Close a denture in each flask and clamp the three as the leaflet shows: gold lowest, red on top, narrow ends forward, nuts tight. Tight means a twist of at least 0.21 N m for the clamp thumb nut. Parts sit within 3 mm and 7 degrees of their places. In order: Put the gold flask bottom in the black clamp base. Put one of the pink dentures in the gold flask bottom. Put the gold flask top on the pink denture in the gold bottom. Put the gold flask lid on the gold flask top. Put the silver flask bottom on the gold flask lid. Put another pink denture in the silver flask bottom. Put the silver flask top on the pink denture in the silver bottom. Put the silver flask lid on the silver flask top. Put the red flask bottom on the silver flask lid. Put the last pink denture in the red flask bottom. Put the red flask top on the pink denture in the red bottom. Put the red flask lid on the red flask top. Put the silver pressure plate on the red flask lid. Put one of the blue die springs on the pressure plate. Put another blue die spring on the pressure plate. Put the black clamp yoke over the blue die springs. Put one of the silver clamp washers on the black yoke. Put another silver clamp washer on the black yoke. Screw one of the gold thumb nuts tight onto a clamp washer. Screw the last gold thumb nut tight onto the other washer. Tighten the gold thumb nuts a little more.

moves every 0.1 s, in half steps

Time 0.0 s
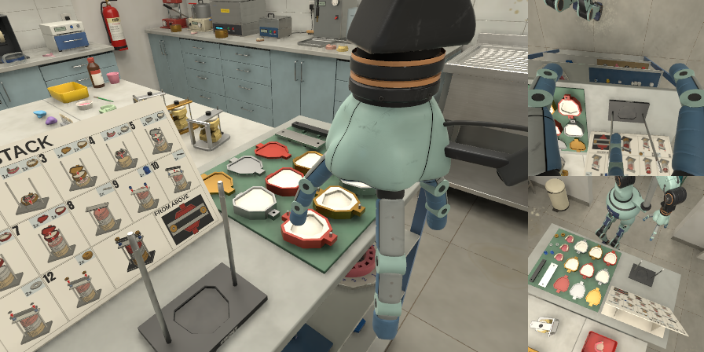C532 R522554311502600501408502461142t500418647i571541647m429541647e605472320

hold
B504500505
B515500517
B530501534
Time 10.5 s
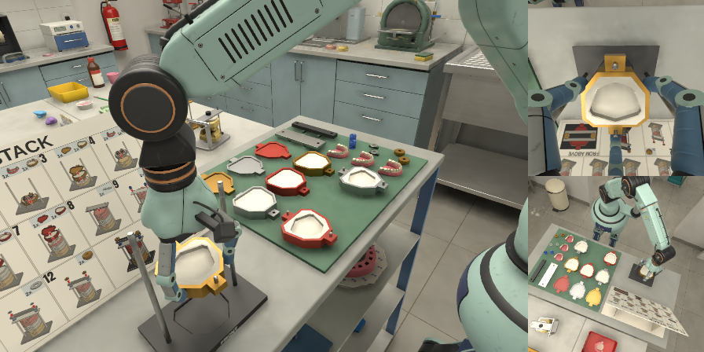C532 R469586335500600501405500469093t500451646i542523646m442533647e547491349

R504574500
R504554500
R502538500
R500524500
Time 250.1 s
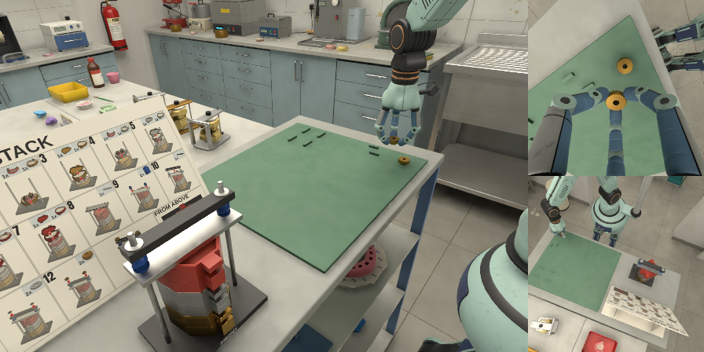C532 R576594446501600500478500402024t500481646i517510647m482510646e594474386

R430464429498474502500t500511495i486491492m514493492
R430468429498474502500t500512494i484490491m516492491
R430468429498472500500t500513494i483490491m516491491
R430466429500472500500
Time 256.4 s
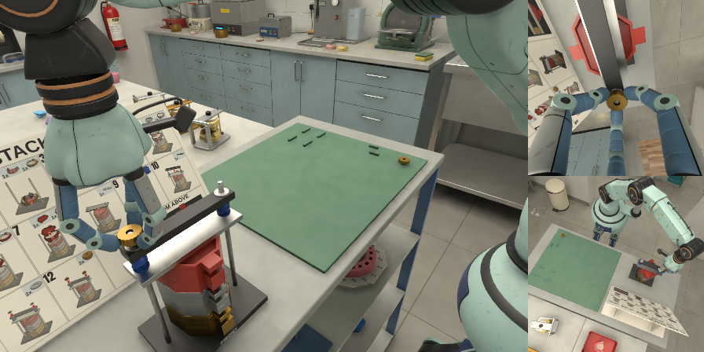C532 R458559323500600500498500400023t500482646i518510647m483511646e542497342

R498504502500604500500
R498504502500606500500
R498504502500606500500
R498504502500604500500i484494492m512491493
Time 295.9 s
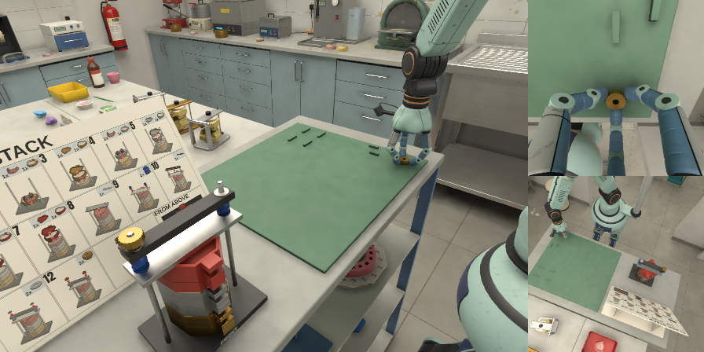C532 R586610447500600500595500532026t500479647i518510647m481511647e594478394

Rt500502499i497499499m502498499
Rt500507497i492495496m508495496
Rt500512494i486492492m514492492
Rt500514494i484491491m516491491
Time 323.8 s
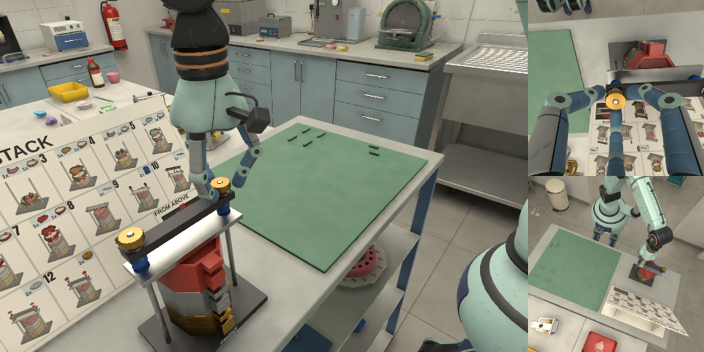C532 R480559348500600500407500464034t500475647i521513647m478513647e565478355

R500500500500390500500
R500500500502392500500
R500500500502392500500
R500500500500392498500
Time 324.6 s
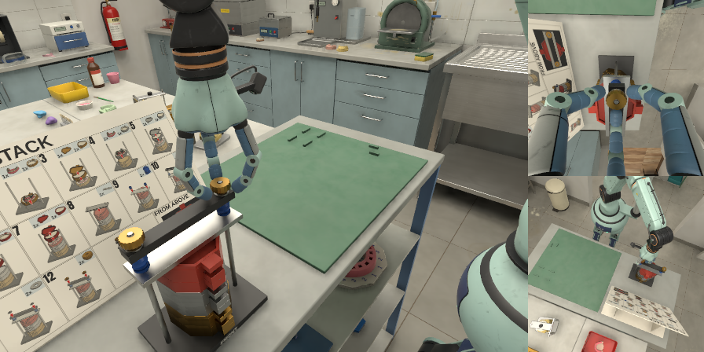C532 R480559348500600500542500409034t500475647i521513647m478513647e565478355

R500500500500394500500
R500500500500392500500
R500500500500392500500
R500500500500402500500
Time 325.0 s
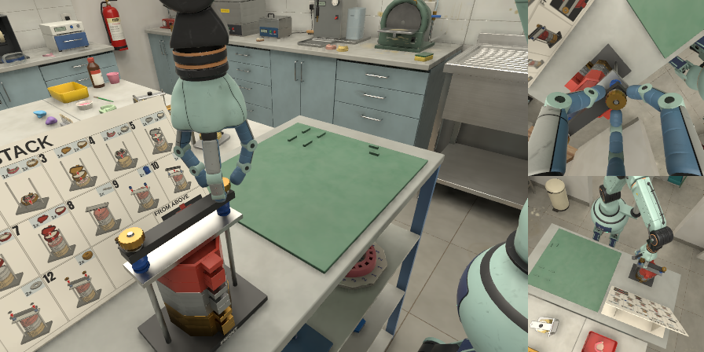C532 R480559348500600500595500468034t500475647i521513647m478513647e565478355

R500500500500440500500
R500500500500478500500
hold
R500500500500500500500
Rt500505500i496497500m504497500
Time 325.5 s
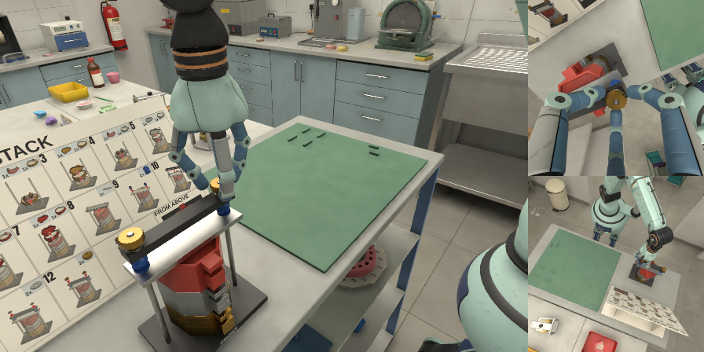C532 R480559348500600500599500486034t500475647i521513647m478513647e565478355

R500500500500504500500
R500500500500508500500t500505500i496497500m505497500
R500500500500512500500i495497500m505497500
R500500502500522500500t500503499i496498498m504498498
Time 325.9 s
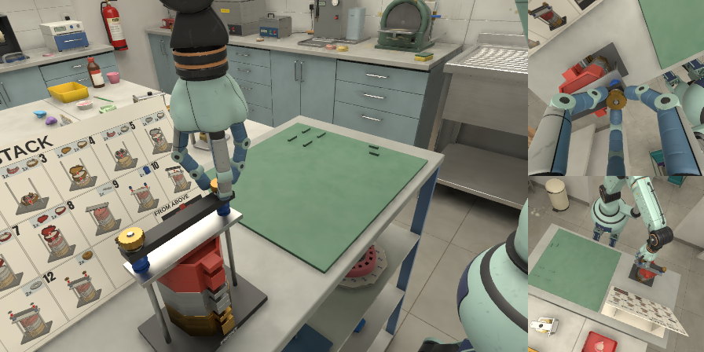C532 R480559348500600500598500481026t500479647i519510647m482511647e565478355

R500500502500556500500t500507497i491496495m509495495
R500502500500590500500t500511495i486493493m513491492
R500500500500604500500i486494493m514490492
R500500500500606500500
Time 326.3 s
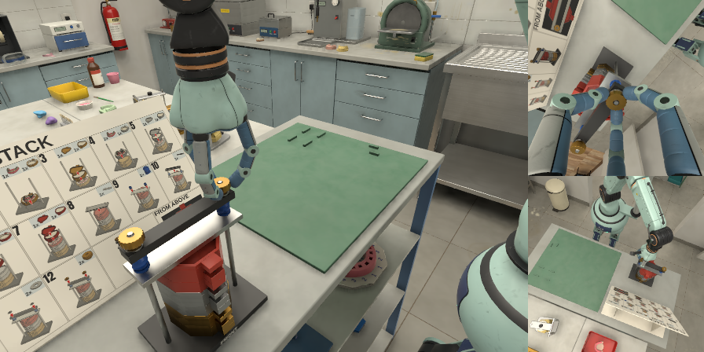C532 R480559348500600500571500430024t500481646i517509646m483511646e565478355

R500500500500606500500
R500500498500608500500m513490493
R498500500500608500500
R498498500500608500500
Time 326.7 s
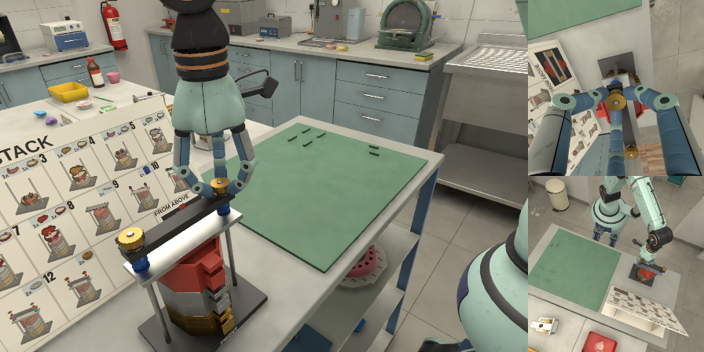C532 R480559348500600500508500400024t500481646i517509646m483511646e565478355

R500500500500608500500
R500500500500608500500
R500500500500608500500
R500500500500610500500
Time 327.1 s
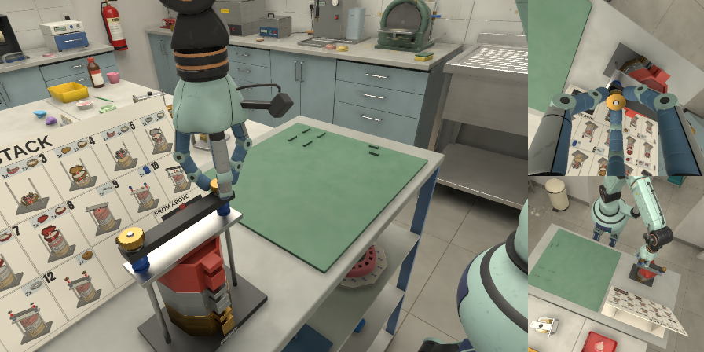C532 R481559348500600500426500433024t500481646i517509646m483510646e565478355

R500500500500608500500i486496493m512490493
R500500500500606500500
R500500500500608500500
R500500502500608500500
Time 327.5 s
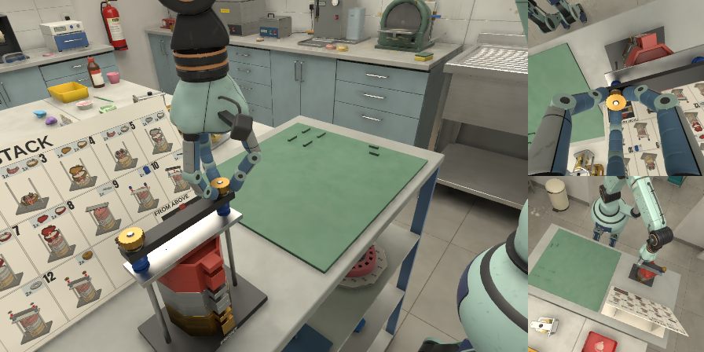C532 R481559348500600500400500508023t500481646i517509646m482510646e565478355

R500500502500606500500
R500500500500608500500
R500500502500608500500
R500500502500608500500
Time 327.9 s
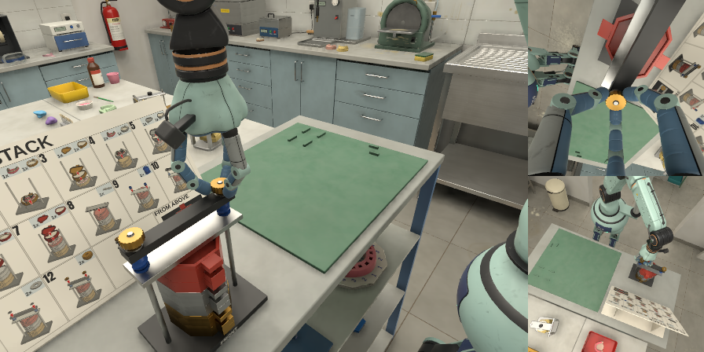C532 R480560348500600500430500571023t500481646i517509646m482510646e565478355

R502500502502608500500
R502500500502608500500
R502500500500608502500
R502498500500608502500
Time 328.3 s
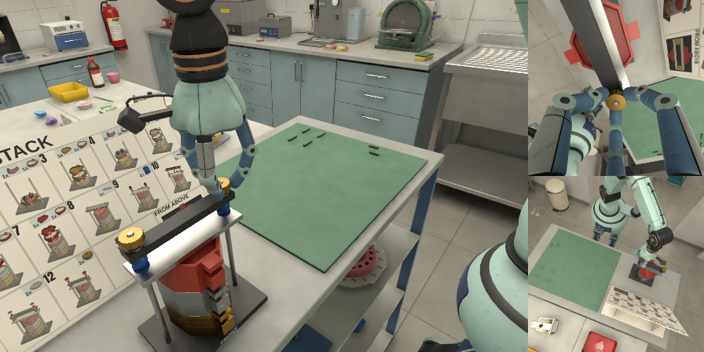C532 R480560348500600500514500599023t500481646i517509646m482510646e565478355

R502498500500606500500
R502500500500606500500
R502500500500608500500
R500500500500600500500
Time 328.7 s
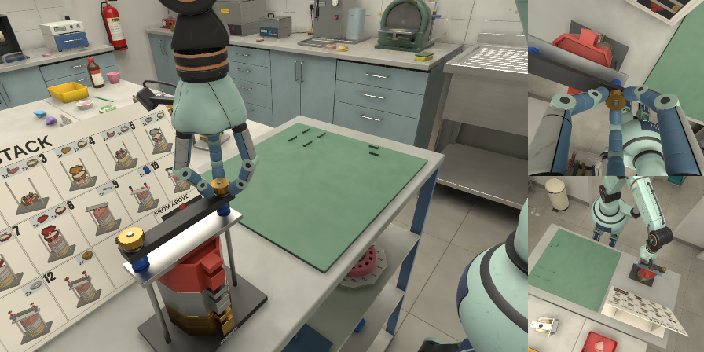C532 R480560348500600500582500558024t500481646i517509646m482509646e565478355

R500500500500562500500
hold
hold
Rt500510495i487496495m514492493
Rt500508497i490497496m510494495
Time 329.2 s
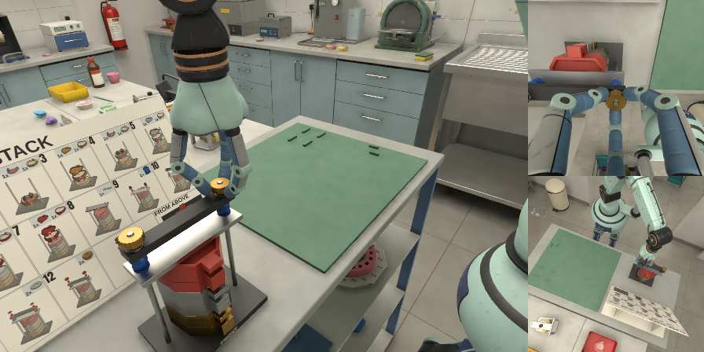C532 R480560348500600500594500534024t500481646i517510646m482510646e565478355

Rt500503499i497499499m504498499
R500498500500496500500t500499500i501500500m499500500
R500500498500490500500t500497500i503501500m497501500
R500500498500480500500t500497500i503501500
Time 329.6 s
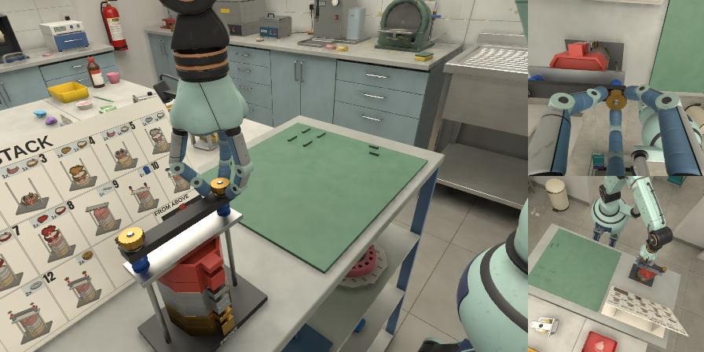C532 R480560347500600500592500539028t500478646i519511646m480511647e565478355

R500500500502446500500
R500500500500412500500
R500500500500394500500t500498500i500501500m499501500
R500500502500394500500i501501500
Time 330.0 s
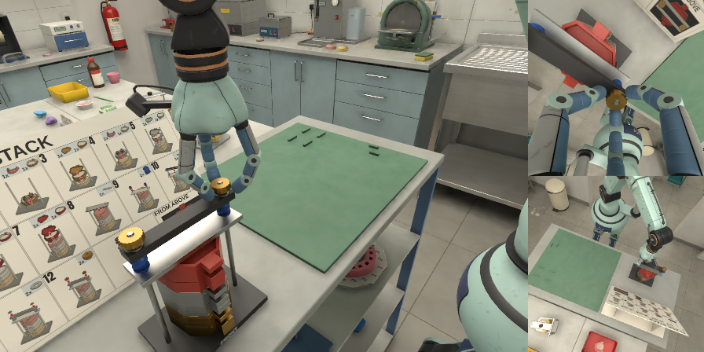C532 R480560348500600500549500587032t500476646i520511646m479511646e565478355

R500500502500394500500
R500500502500392500500m500501500
R500500500500392500500
R500500500500392500500
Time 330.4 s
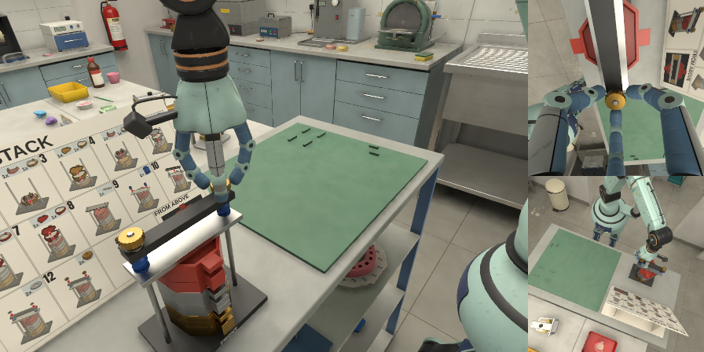C532 R480560348500600500470500595033t500475646i521512646m479512647e565478355

R500500500500392498500
R500498500500394498500
R500500500500392500500
R500500500500392500500
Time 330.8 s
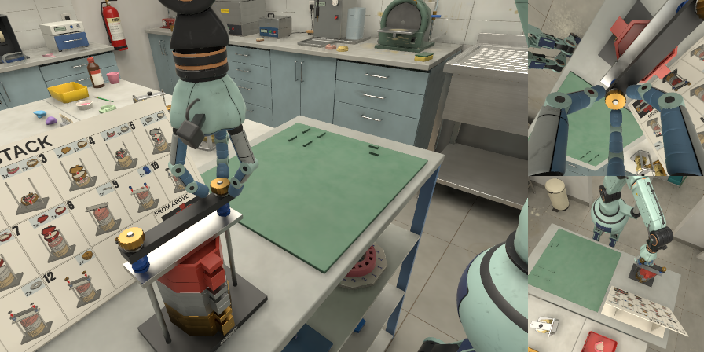C532 R480559348500600500415500552033t500475646i521512646m479512647e565478355

R500500500500394500500
R500500500500394500500
R502500500500394500500
R500500500500394500500
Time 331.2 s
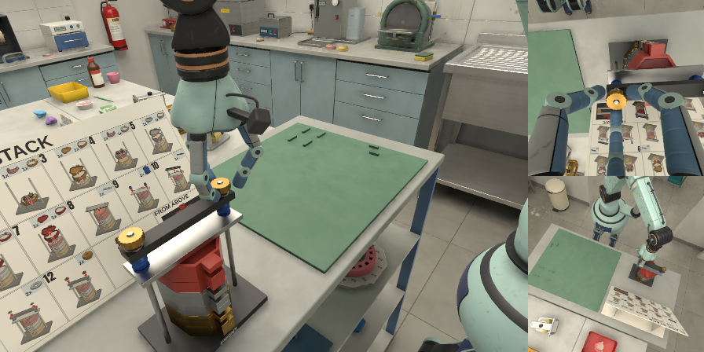C532 R481559348500600500406500465033t500475646i521512646m479512647e565478355

R500500500500394500500
R500500500500392498500
R500500500500394498500
R498500498500394500500
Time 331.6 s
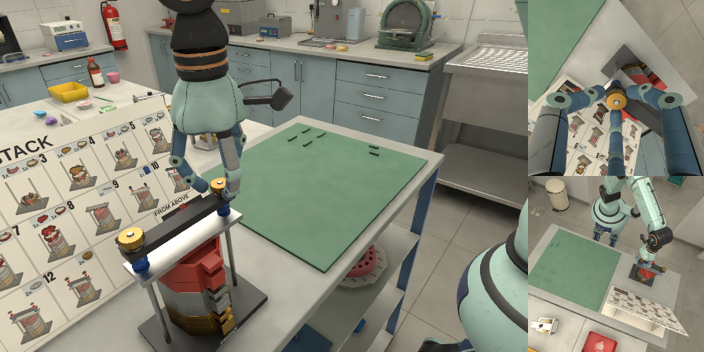C532 R480559348500600500461500408033t500475646i521512646m479512647e565478355

R500500500500392500500
R502500500500394500500
R500500500500392500500
R500500500500392500500
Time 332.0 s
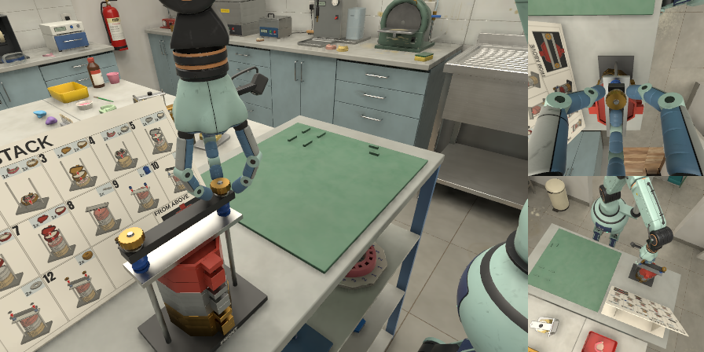C532 R480559348500600500531500405033t500475646i521512646m479512647e565478355

R500500500500394500500
R500500500500402500500
R500500500500438500500
hold
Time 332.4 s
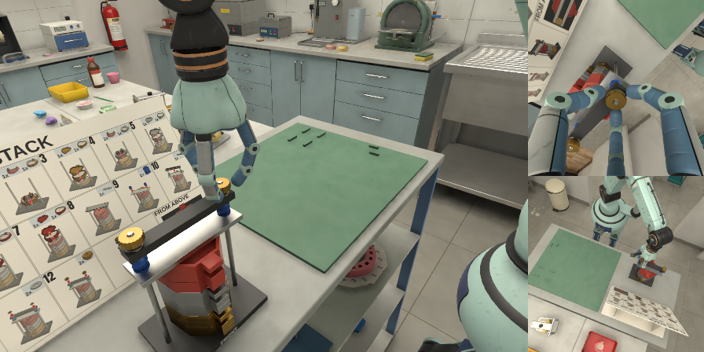C532 R480559348500600500584500446033t500475646i521512646m479512647e565478355

hold
hold
R500500500500504500500t500505500i496498500m504497500
R498500500500508500500
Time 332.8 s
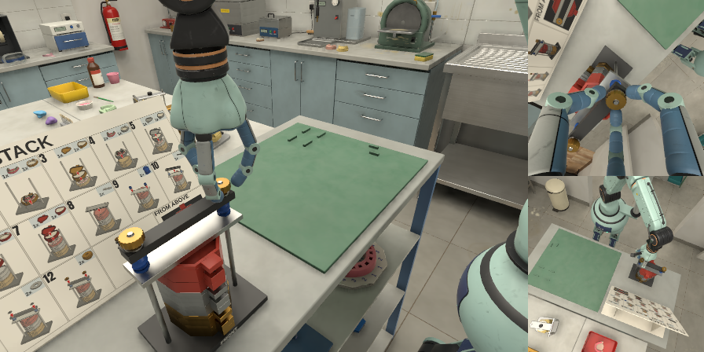C532 R480559348500600500583500444030t500477647i520511646m480511647e565478355

R498500500500512500500t500505500
R500500500500520500500t500505500i500501500m505498500
R500500500500548500500t500503499i495497498m505497498
R500500498500576500500t500510495i486492493m513492493
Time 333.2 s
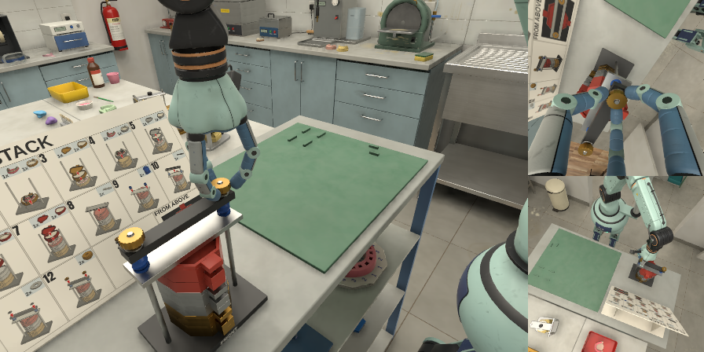C532 R480559348500600500571500429026t500480647i519511647m483511647e565478355

R500502500500588500500t500513493i481490490m517489490
R500500500500588500500t500515492i480490489m517488489
R500500500500588500500t500517492i478489488m519487488
R500500500500590500500t500518490i477487486m521486486
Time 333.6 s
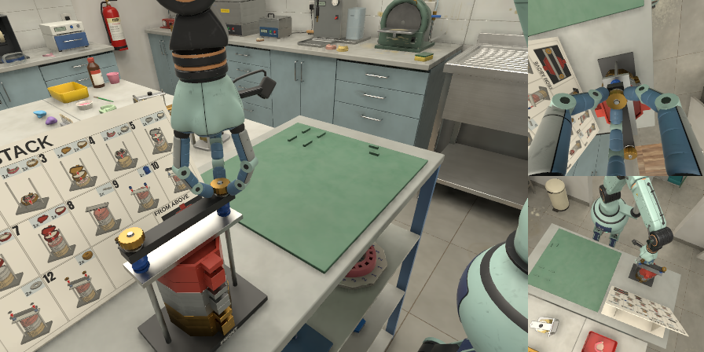C532 R480560348500600500503500400023t500481646i518510646m484510646e565478355

R502498500500590500500t500518491
R500498500500588500500
R500498498500588500500
R500498498500586500500t500513494i483491491m514490492
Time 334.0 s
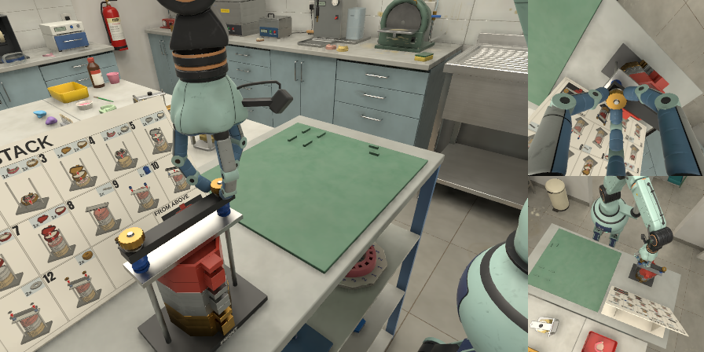C532 R480560348500600500440500420023t500481646i518509646m484510646e565478355

R500498498500564500500m515490491
R500498498500546500500t500516492i480490489m517488489
R500498498500534500500t500518491i478489488m519487488
R500498498500532500500t500519490i477488486m520486486
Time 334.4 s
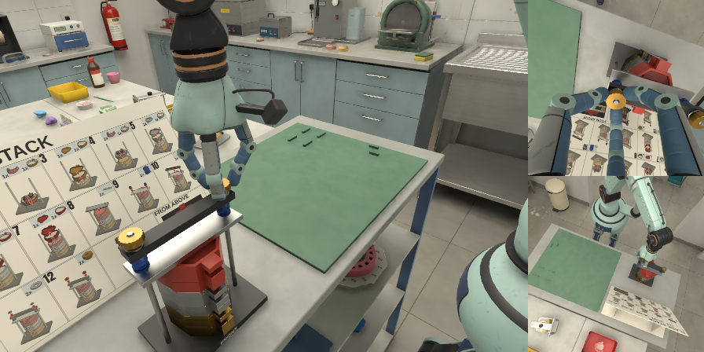C532 R480560348500600500417500445023t500480646i518509646m484510646e565478355

R500498498500532500500m520486487
R500498500500534502500
R500498500500534502500
R500498500500532500500
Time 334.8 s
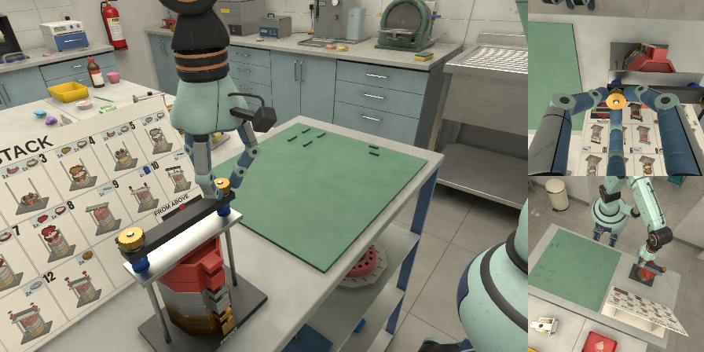C532 R480560348500600500405500467023t500481646i518509646m484510646e565478355

R498498500500532500500
R500498500500532500500
R500498500500532500500
R500498500500534500500
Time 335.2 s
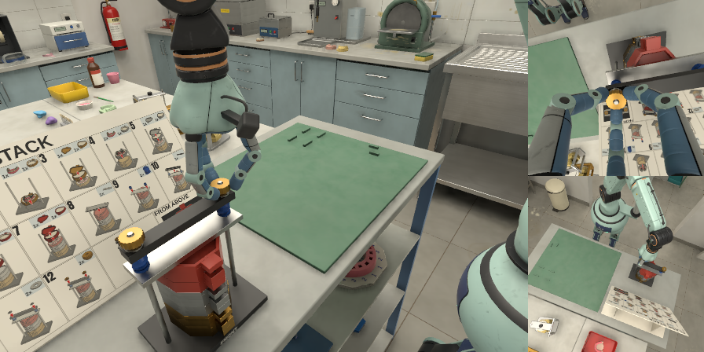C532 R480560348500600500400500491023t500481646i518509646m484510646e565478355

R500498500500534500500
R500498498500534500500i477489487m519484487
R500498498500532500500
R498498498500532500500
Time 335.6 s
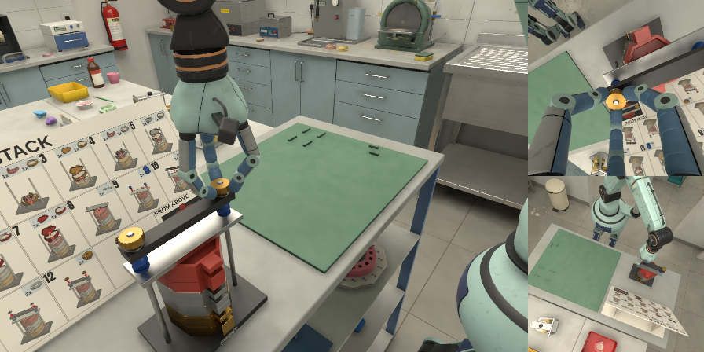C532 R480560348500600500401500513023t500481646i518509646m484510646e565478355

R498500500500534500500
R500500500500534500500
R500500500500532500500
R500500500500532500500
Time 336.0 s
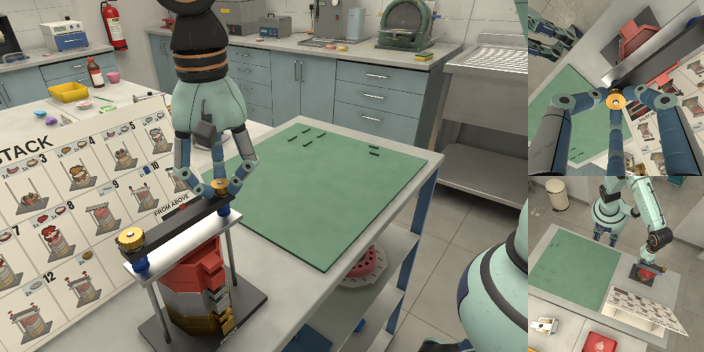C532 R480560348501600500408500540023t500480646i517509646m484510646e565478355

R500498498500534502500
R500498498500534502500
R500498498500534500500
R498498500500532500500
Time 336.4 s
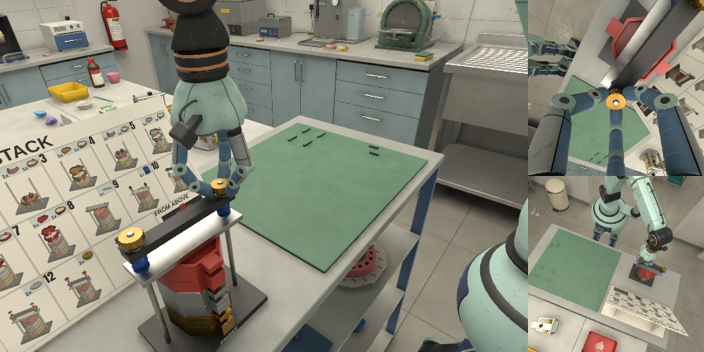C532 R481560348500600500420500560023t500481646i517509646m484510646e565478355

R500498500500532500500
R500498500500532500500
R500498500500524500500i477490487m519483486
R500498500500516500500
